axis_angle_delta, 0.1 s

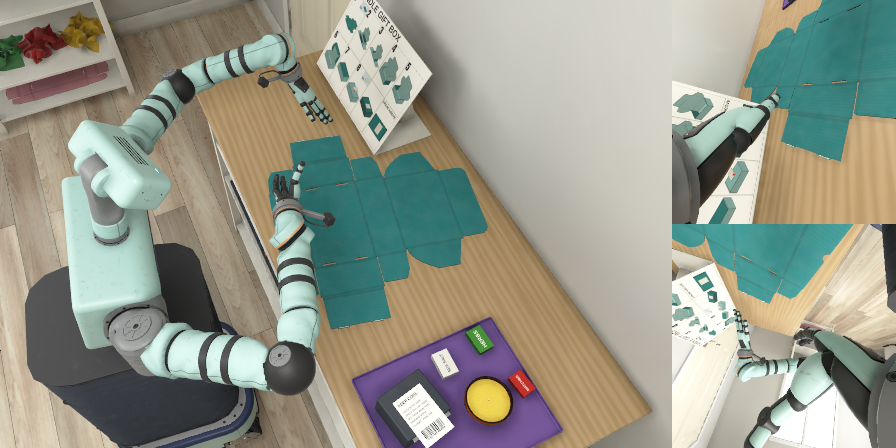R 459 74 1152, 37 86 36, -27 47 -84, 81, tips 13 -31 89, 18 110 90, 3 111 91. L 562 393 969, -15 12 -98, -75 64 19, 22, tips 47 -87 63, 22 -118 85, 4 -126 89. Base. Camera 297 -733 2202, 17 51 -84, 95 -30 1

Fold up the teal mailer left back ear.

right position: 10.4 -7.9 1.5; rotation: 0.50 0.53 -0.69 37.9; thumb: 0.0 0.0 0.0; index: 0.0 0.0 0.0; middle: 0.0 0.0 0.0
left position: 0.0 0.0 0.0; gripper: 2.2; thumb: 0.0 0.0 -0.1; index: 0.0 -0.2 -0.3; middle: 0.0 -0.3 -0.4
base: 0.0 0.0 0.0
